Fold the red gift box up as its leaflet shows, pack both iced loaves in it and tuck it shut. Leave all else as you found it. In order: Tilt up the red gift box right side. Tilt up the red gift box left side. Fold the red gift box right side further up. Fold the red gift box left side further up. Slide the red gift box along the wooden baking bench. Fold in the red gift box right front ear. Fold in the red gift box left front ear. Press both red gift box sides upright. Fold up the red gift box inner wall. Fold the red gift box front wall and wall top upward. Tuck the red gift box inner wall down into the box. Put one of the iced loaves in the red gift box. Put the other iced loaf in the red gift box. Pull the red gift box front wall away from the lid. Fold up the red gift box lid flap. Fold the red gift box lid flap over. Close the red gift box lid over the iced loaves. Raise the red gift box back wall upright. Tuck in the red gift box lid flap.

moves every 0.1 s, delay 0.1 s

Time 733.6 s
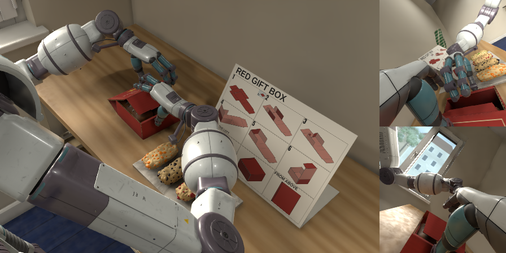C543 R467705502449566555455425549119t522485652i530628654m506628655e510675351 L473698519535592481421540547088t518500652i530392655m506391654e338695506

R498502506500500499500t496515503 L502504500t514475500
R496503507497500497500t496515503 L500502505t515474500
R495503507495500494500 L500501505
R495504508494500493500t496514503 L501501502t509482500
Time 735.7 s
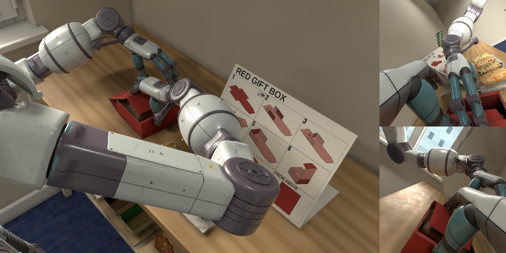C543 R464711505472590533441457568119t520490653i530630653m506630654e526649366 L474694520537590479422543545086t524493655i530386655m506386655e339695507

R500501501503501503500i500494502 L464515538494501491500t498516498i500490500m500489500
R501500500503501503500t501507501m499496500 L465518535495501492500t498513497i500492499m500490500
Rt501506500 L468521530496501493500i500495499
Rt501504500m500497500 L469525527496500494500
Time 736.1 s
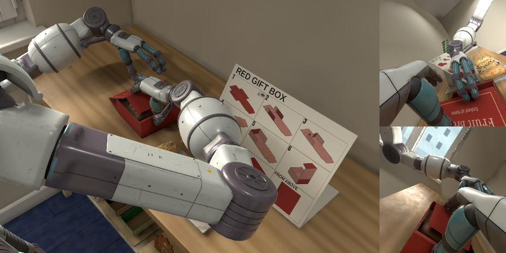C543 R464710505470589535443454568118t521490653i530628654m505628655e524652364 L461697534548583472429555543118t522511653i530373654m506373655e330696505

R500502501501500500500 L471528524496500495500
L475528520497500496500
L486525509498500498500
Rm501499501 L496521500
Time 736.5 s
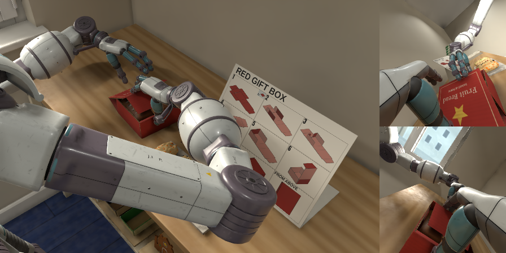C543 R464710505470588537443453567117t522490652i530627654m505627654e524652363 L450707544555577468434564540119t522513652i530370654m506370655e324698502

Rt499504501 L502517494
Rm501499500 L503514494
Rm500499500 L502509496500500500500
hold
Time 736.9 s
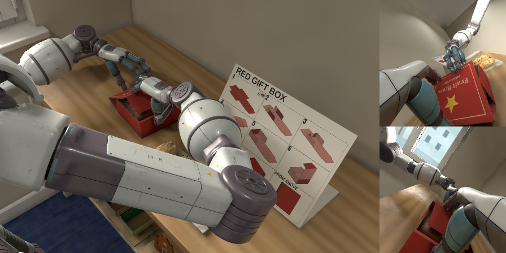C543 R464710505470588537443452567117t522490652i530627654m506627655e524652363 L449714543555577467434564539119t522514652i530371654m506370655e324700499

Rm500499500
hold
Rt498504501
Ri499496501
Ri499495501
Rm500499500
Rm500500499
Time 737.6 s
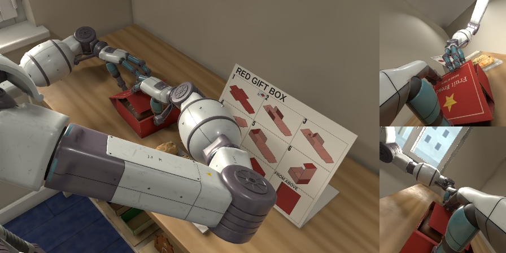C543 R464710505470588537444453568117t522490652i530627654m506627655e524652363 L449715542555577467434564539119t522514652i530371654m506370655e324700499

Ri499494501
Ri500493502
Rt499504500i500492502
Ri500491503m500500501
Ri500490503
Rt499505501i500489503
hold
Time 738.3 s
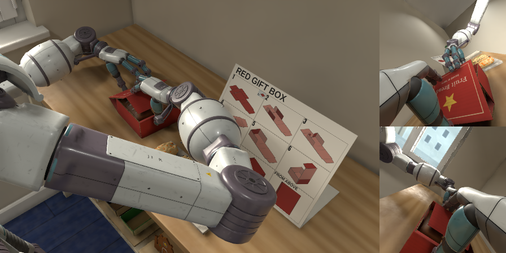C543 R464710505470588537444452567117t522490652i530626655m506628654e524653363 L449715542555577467434564539119t522514652i530371654m506370655e324700499

R500502500
Ri500490502
Rt499504501i500491502
hold
hold
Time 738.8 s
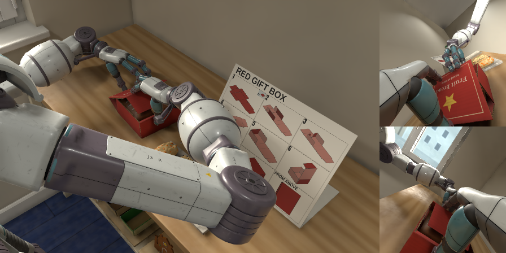C543 R464710505470588537444452567117t521489652i530626655m506628655e524653363 L449715542555577467434564539119t522514652i530371654m506370655e324700499

hold
hold
Ri500490502
hold
Ri500489502
hold
Rt500505501i500488503
Ri500487503
Ri500486503
Ri499485503
hold
hold
Ri500486503
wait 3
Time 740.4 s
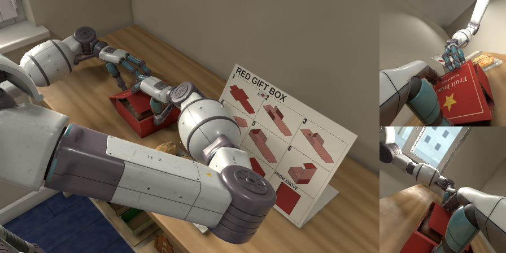C543 R464710505470588537444452567117t522489652i530624655m506628655e524653363 L449715542555577467434564539119t522514652i530371654m506370655e324700499

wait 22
L503500497500501500500
L505500494
L507500492500501500500
R500503500499500499500 L507499491
R499504501497500498500 L506496493
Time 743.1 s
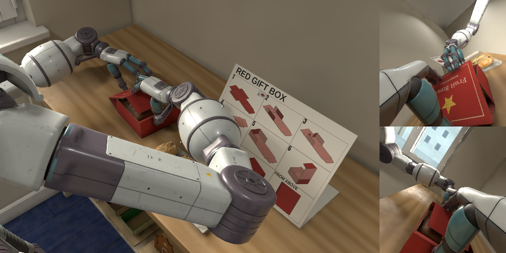C543 R464710505470588537444452567117t522489652i530624655m506628655e524653363 L451715541555577466435564540119t521515651i530371654m506370655e325701498

R499506502495500496500 L505493494
R498507502494499495500 L506490494500500500500t503492503
R498509502493500494500 L507487492501500501500t504489504
R497510503493500494500e507480520 L508486490501500502500t505486505
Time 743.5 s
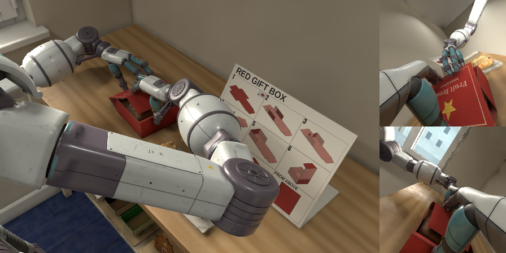C543 R463710506472590534442457569118t522488652i529625655m506628655e526649366 L452713538554577467435564541119t518523648i530371654m506370655e326701498

R497511503492500494500t499506501 L509488489500500502500t507483506
R498512502492499494500 L509492489500499502500t506486505
R498513502493499494500 L510493490t505489504
R499513502493499494500t499506501 L510495490500500501500
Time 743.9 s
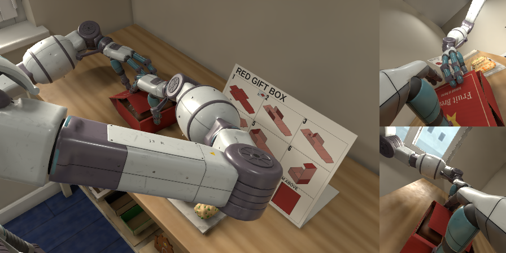C543 R463711506476593528441463572119t522488652i529628654m506629654e527644371 L455708534551580469432560543119t521513652i530371654m506370655e326699500

Ri501482504 L510496490500500501500t504493502
R499513502494500495500 L510497490500500501500t504495501
R499513502494500495500m500497501 L509498491500500501500
R499513502494499495500m500496501 Lt504495501
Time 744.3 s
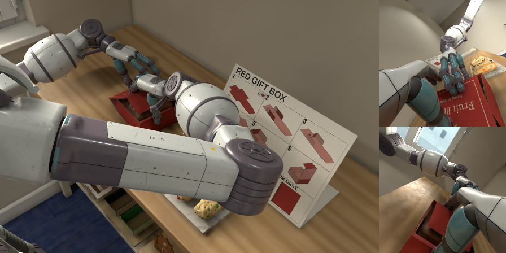C543 R463711507478594527440465573119t522487652i529629653m506631654e528642372 L458706531548582470430557544119t521512652i530371654m506370655e327699500

Rm500495501
Rt498507501 Lt504493502
Rm500494501
Ri501481504 Lt504492502
hold
Rm500493501 Lt504494501
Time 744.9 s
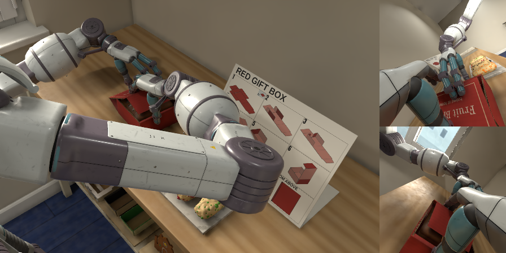C543 R463711507479594526440466573119t522487651i530630653m506630654e528642373 L459705529547583471430556545119t521513652i530371654m506370655e327699501

Rt497507501m500493502 Lt504495501
Lt504496501
Rm500493502 Lt504496501
Rm500492502
hold
hold
Rt496507501m500491501
hold
hold
Rt496508501m499491502 Lt503496501
hold
hold
Rm500490502
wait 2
Lt502496501
Rt496508501
Rm499489501
hold
Lt502496500
Rm500489502
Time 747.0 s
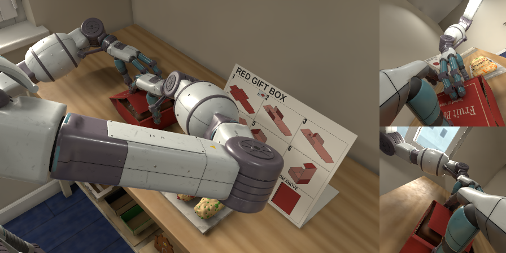C543 R463711507479594527440466573119t522486651i530629653m506629654e528642373 L459705529547583470430556544119t522512652i530371654m506370655e328699501

hold
Ri501482504
Rt495508501
Rm500488502
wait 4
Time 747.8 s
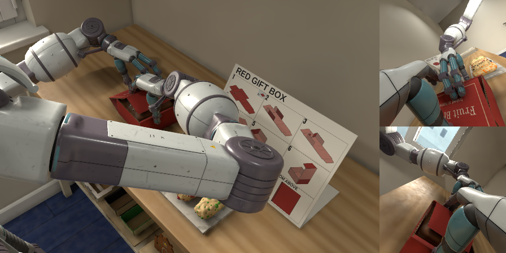C543 R463711507479594527440466573119t521486651i530629653m506629654e528642373 L459705529547583470430556544119t522512651i530371654m506370655e328699501

hold
Ri502482504m500487502 Lt501497501
hold
hold
hold
L502504500
Ri501482504
hold
Rm499486502
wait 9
Rm500485502
hold
hold
hold
hold
Rt495508501
hold
Ri500482505
hold
Ri500482504
hold
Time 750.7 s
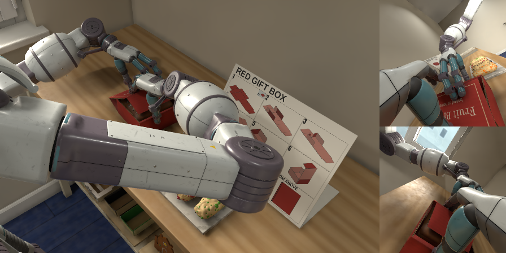C543 R462711507479594527440466573119t521486651i530628654m506628654e528642373 L459705529547583471430556544119t522512651i530371654m506370655e328699501

hold
Rt495509501m500486501
hold
Ri501484504m500487501
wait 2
Rt496509501i501484504
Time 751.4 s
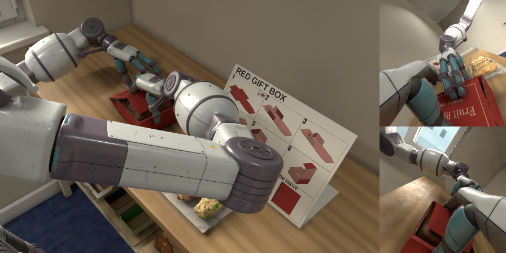C543 R462711507479594527440466573119t521485651i530627654m505627655e528642373 L459705529547583470430556544119t522512651i530371654m506370655e328699501

Rm500488501
Rt497509501i501484504
Ri501484504 Lt502497501
hold
Rt497508501
Rm500488500
Rt497509501
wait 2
Rt497508501
Rt499505502i501490503m500492501 L502504501t503497501
R502511498497499498500i500494502m500495501 L499500505
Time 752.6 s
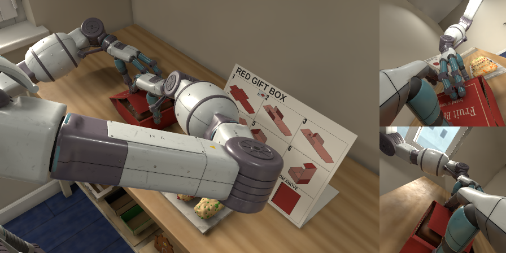C543 R462711507479594527440466572119t522485651i530628654m506628654e528642373 L459705529547583470430556544119t522512651i530371654m506370655e328699501

R504509495502499502500t500505502i500496502m500496501 L494496511
R505505493506500505500m500496501 L487498520498499497500t500500501
R506501493508500507500 L480504526497500495500t498503500
R506497494509500508500 L477512527497501495500t497503500
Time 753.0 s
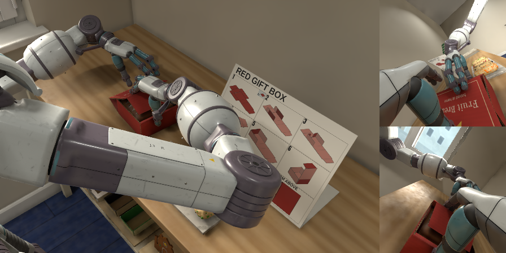C543 R463711506473590533442457570119t521485651i530628654m505628654e526647368 L456703535550581469431559543119t524511652i530371654m506370655e326699502

R505497494510500508500i500498501 L478516526497501496500t498502500
R504498496508500506500t500508503i500495501m500494500 L485519518497500497500t499501500
Ri500495500 L492522508498500497500
Rt500507502 L497521500498500498500
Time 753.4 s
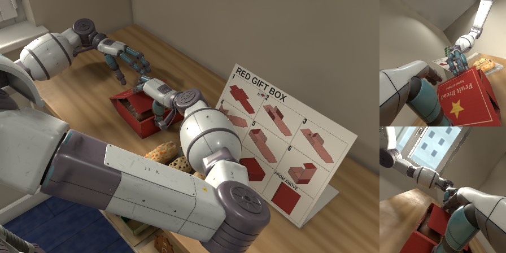C543 R465709504464583543447444564113t522489652i530622656m505622655e521658358 L448709544555576465436565541119t522514652i530371654m506370655e325698502

Rt500504501m500498500 L499519497
Rt500502501 L502516495499500500500
L504510493
Rt500501500i500501499 L503506494
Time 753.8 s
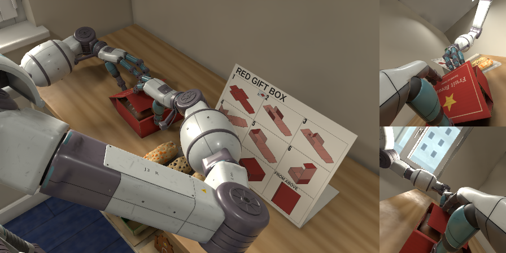C543 R465709504464583544447444564108t522491653i530619655m505619655e520659358 L449715543556574464437567540119t522514652i530371654m506370655e325700499

L501503497500500500500
hold
Rt499500500i500501500
hold
Ri500501500
L499502500
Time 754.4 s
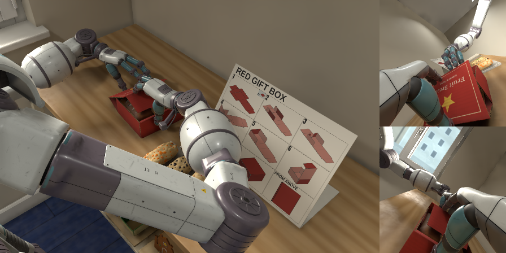C543 R465709504464583543447444564109t521490653i530620655m505619655e520659358 L449716542557574464437567540119t522514652i530371654m506370655e326701498

R499502501e502497502 L499503500
Re502497502
hold
hold
R498501502t501500500i500501500m500501500
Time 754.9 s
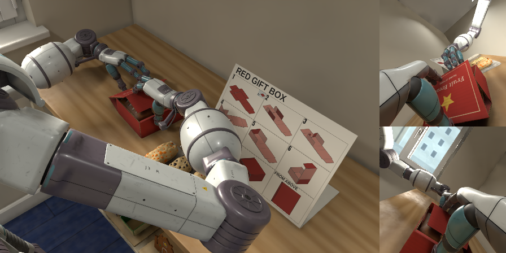C543 R465709504464583543447444564110t521490653i530621655m505619655e521658358 L449716542557574464437567540119t522514652i530371654m506370655e326701498

R497500504499500499500t500497499i500505499m500506499 L500501499
R496501505498500498500t500494497i500511497m500513498 L501501498500499500500
R496502505497500498500t500493497i500512496m500514497 L502501497
R497503504496500498500m500512498 L503501495
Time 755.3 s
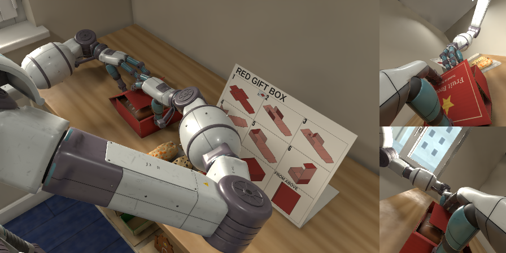C543 R464709506466584542446446565119t522485651i530628653m505627653e522657360 L449716541557574465437567540119t521515651i530371654m506370655e326701497

R497503503496500497500t500497498i500504499 L504500493
R499501502497500497500t500499499m500501500 L505500493t501497501
R499501501498500498500 L505500493
R499501501t500502501 L504500494t502495502i500499500
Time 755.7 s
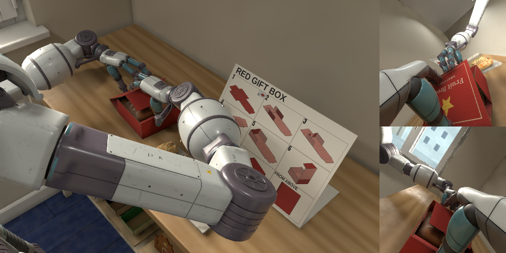C543 R463710507469587538444451567119t522478648i530635651m505636652e524652364 L451716539557575465437567540119t520517650i530371654m506370655e326702496

R498501501499500499500t500503501 L504499495t502493503
R498502501498500499500t499504502 L504497495500500501500t503492503
R498501502498500499500t499505502 L505494494t504491503
R499501502498500499500t499506502 L505493494500500501500t505491504
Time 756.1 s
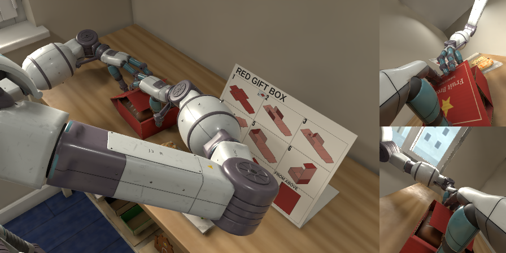C543 R463710507471589535444454569119t522477648i530634651m505635652e525650366 L452715538556576466436565540119t519518650i530371654m506370655e326702496

R499502501499499499500t499508502 L505494493500500502500t505490504
R498501501499499499500t499509503 L505494493501500502500
R498501502t499509503 L505495493t505489504
Rt499509503 L504497495t506489504
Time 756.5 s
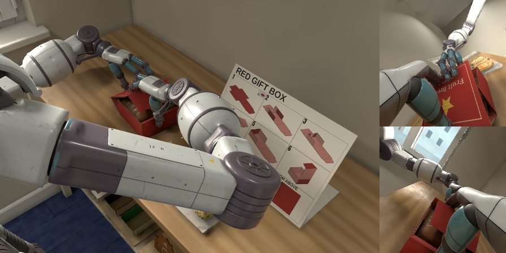C543 R463711507473590533442457570119t522478648i530635651m505635652e526647368 L453712536553578467434563542119t520516650i530371654m506370655e326701498

Rt499511503 L503500497499499500500t506489504
Rt499512503
R499500501501500500500t499512503
Rt499511503 L501501498499500499500t504495501
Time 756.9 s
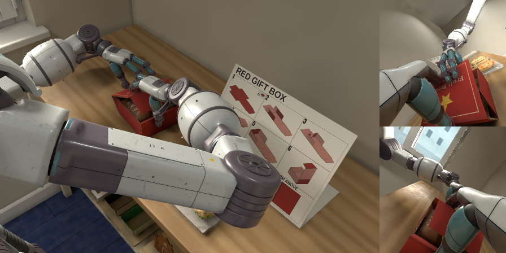C543 R463711507473591533442458570119t522481649i530635651m505635652e526647368 L454711535553579467434562542119t523510653i530372654m506370655e326701498

Lt503497501
Lt502499500
Rt499507502 Lt501500500
Rt499505502
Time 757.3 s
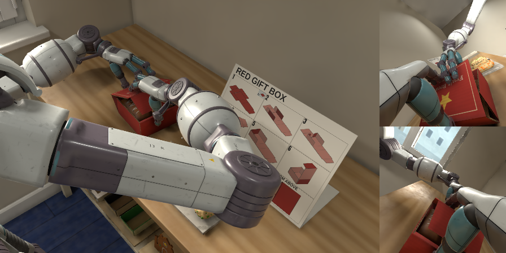C543 R463711507473591533442457570119t522485650i530635651m505635652e526647368 L454711535553578467434562542119t524510653i530372654m506370655e326701498

Lt501500500
Rt499504501 Lt500501500
R499500501t499504501 Lt499501500
hold
R499500501500500500500t499503501 Lt499500500
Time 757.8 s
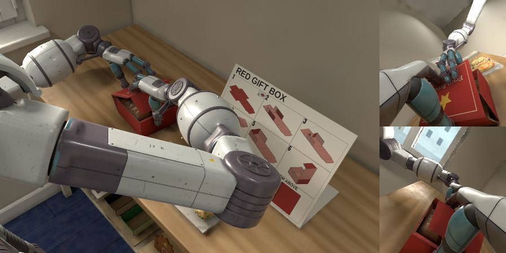C543 R463711507473590533442457570119t521484650i530635651m505635652e526647368 L454711535553578467434563542119t523513652i530372654m506370655e326701497

R498501502498500498500
R498503503495500496500t499503501
R498504504494500496500
R498504503495500496500t500503501e505483516 Lt499499500
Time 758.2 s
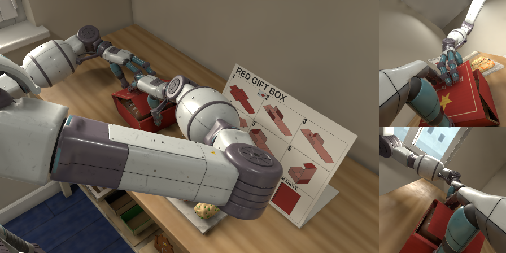C543 R463712507476593529441463572119t521483650i530635651m505635652e527644371 L454711535553578467434563542119t522514652i530372654m506370655e326701497

R499503502496500497500t500502501 L501500499
R499502501497500497500 L502498497t499500500
L503497496
R499501501499500499500t500502500 L503496495500500501500
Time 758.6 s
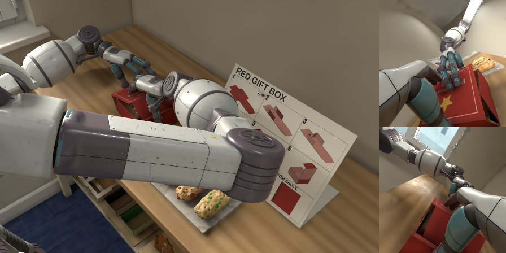C543 R462713508481595524440469574119t521482650i530635651m505635652e529639376 L454711534553578467434563541119t521515651i530372654m506370655e326702497

R499502501498500499500 L505495494t501497501
R499502501498500499500 L506493493501500501500
R499501501498500498500 L507494492501500501500t502496502
R500501501 L507494491501500502500
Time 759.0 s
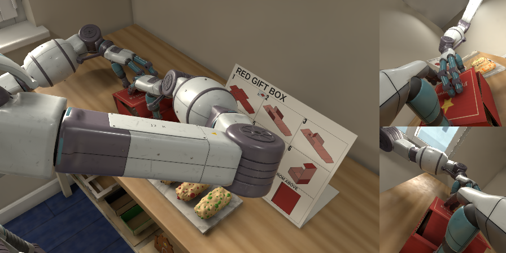C543 R462714508482596522439472574119t521482649i530635651m505635652e529637378 L456709532552579467433561542119t520516651i530372654m506370655e326702497

R499501501498500498500t500501500 L507496491501500502500t502494502
R499502501 L507497491501500502500
R499501501499500499500 L507499492501500502500t501494502
R499501500499500499500 L506500492501500502500t501494502
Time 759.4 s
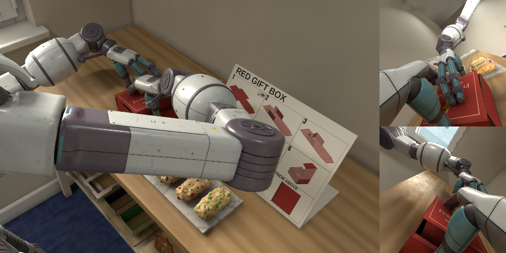C543 R462714508484597520439475575119t521482649i530635651m505635652e529636380 L459708528550581469432559543119t521515651i530372654m506370655e327701498

L505500493
L504500494t504494502
R500500501m501500500 L502500496500500500500
Lt504492503
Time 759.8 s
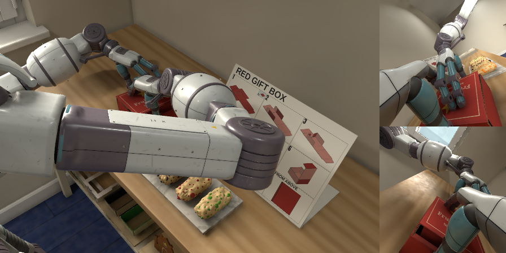C543 R462715508485597519439476575119t521481649i530635651m505635652e529635380 L461708526548582469431557544119t520516651i530372654m506370655e328701498

Lt503492503
Lt503491503
Rt499502501
R499501501499500500500
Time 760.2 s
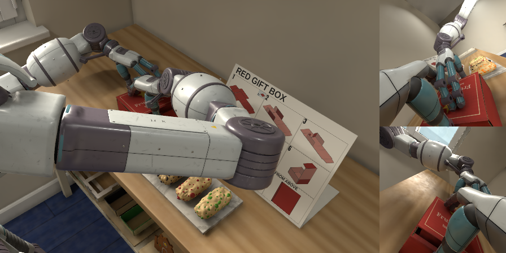C543 R462715508485597519439476575119t522481649i530635651m506635652e529635380 L461708526548582470431557544119t521515651i530372654m506370655e328701498

R499501501498500499500 Lt503492502i500497499
R499502502498500499500m499500500
R499502502498500499500
R499502501498500498500t499505502 Lt502493502
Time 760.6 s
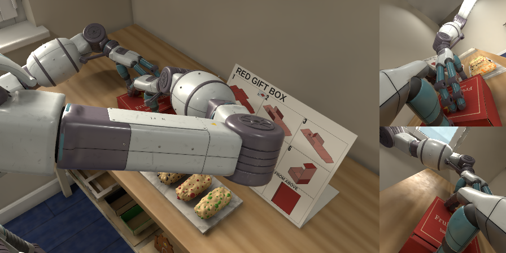C543 R462715508486598517438478576119t522479649i530635651m506635652e529634382 L461708526548582470431557544119t522513652i530369653m506370655e328701498

R499503501498500498500m499499500
Rt499506502
R500503501
Rt500507502 Li501500500
Rt500507502m500498502 Li501501500
R500502501t500507502
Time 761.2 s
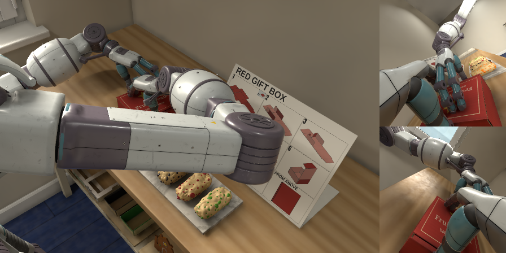C543 R462715508488598516438480576119t521480649i530635651m506636651e529634383 L461708526548582470431557544119t521514652i530369653m506370655e328701498

R501499499t500507502 L499499502
R502494496t499507502m499497501 L496497505
R505486493500500501500t499507502 L493494509
R507478489503501503500m500499500 L491490511t501496501i499500501
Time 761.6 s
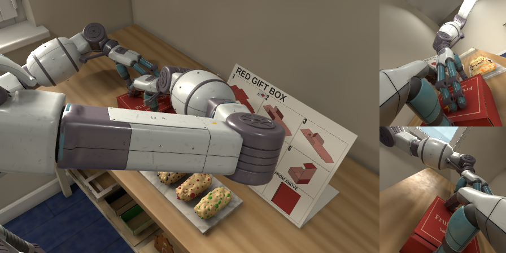C543 R462714507488598516438480576119t521483650i530635651m506635653e530633382 L460707527548582469431557544119t523511653i531370653m506370655e328701498

R507473485506502505500t500503500m500501499e505494468 L489485511t499503500
R508471482509503507500t500496499e504496461 L489480510500499500500t498506499
R509469481511503508500t500494499 L488476511500499501500t498506498
R510468480511504509500t500494499 L486475512
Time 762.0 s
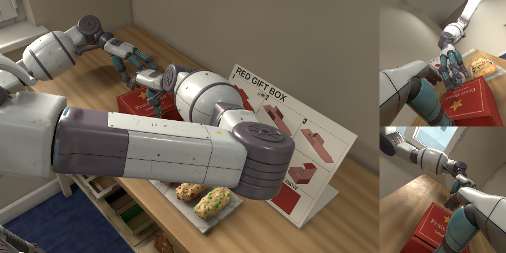C543 R465703502482595524442470575119t521487651i530635651m505634652e532631369 L456701532549582470431557544119t523510653i530371654m506370655e326699501

R509466478512505509500 L485473512501499502500
R508466475513506509500 L484473512502498502500
R507465473513506509500 L483471512502498502500
R507467475513506509500t501500500e487510450 L484473510501498502500
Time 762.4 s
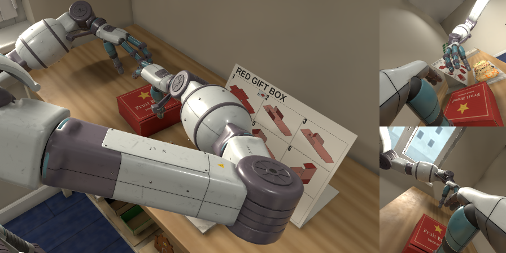C543 R468689494473587542452451572119t521481650i530635651m505635652e530633348 L450690537547584472428555543119t521514652i530371654m506370655e321695506

R505480485508504506500 L490483507
R502494495 L497495503500500501500
R500501501501500501500
hold
